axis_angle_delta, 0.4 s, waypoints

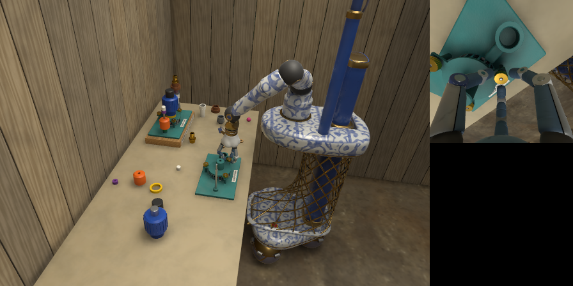R 370 234 71, 0 0 -100, -98 -19 0, 32, tips 0 -24 146, 21 12 146, -21 12 146. Base. Camera 293 1491 1042, 10 -81 -57, -99 -14 3

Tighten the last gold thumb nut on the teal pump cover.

position: 0.0 0.0 0.7; rotation: 0.00 0.00 1.00 21.9; gripper: 3.3; thumb: 0.0 0.0 0.0; index: 0.0 0.0 0.0; middle: 0.0 0.0 0.1
base: 0.0 0.0 0.0
